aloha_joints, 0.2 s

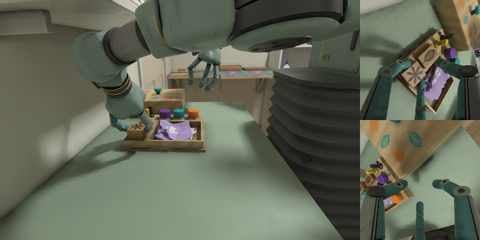R joints 108 57 -105 131 -126 84 33, 457 -222 118, 36 13 -93, -87 -31 -38, 60, tips 0 -38 147, 33 19 146, -33 19 146. L joints 91 26 -104 62 -65 70 -91, 629 71 68, 0 -63 -78, -4 -78 63, 56, tips 0 45 146, 29 -15 151, -27 -13 151. Torso joints 261. Base. Camera 455 566 261, 10 -93 -35, -99 -10 -3
[1.592, 0.455, -1.816, 1.075, -1.137, 1.217, -1.584, 0.39, 0.000, 0.045, 0.146, 0.029, -0.015, 0.151, -0.027, -0.013, 0.151, 1.877, 0.991, -1.832, 2.286, -2.196, 1.461, 0.578, 0.42, 0.000, -0.038, 0.147, 0.033, 0.019, 0.146, -0.033, 0.019, 0.146, 0.261, 0.000, 0.000, 0.000]

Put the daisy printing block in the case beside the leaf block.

[1.585, 0.432, -1.825, 1.042, -1.142, 1.232, -1.591, 0.29, 0.000, 0.046, 0.147, 0.020, -0.013, 0.149, -0.018, -0.012, 0.149, 1.877, 0.992, -1.832, 2.286, -2.195, 1.461, 0.578, 0.42, 0.000, -0.038, 0.147, 0.033, 0.019, 0.146, -0.033, 0.019, 0.146, 0.261, 0.000, 0.000, 0.000]
